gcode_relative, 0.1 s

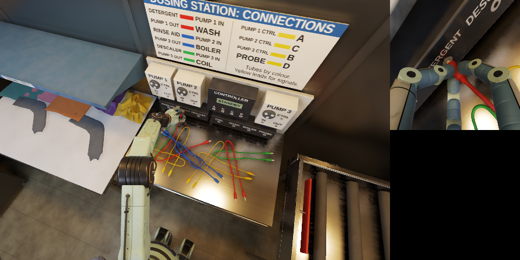R 738 194 973, 73 -16 -66, -68 -22 -70, 8, tips 0 -9 143, 12 5 145, -13 5 145. Base. Camera 199 -141 1909, 44 20 -88, 38 -93 -2

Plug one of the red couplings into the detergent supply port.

G91 G1 X2.0 Y-0.1 Z-0.3 A0.0 B0.0 C0.0 S0.0
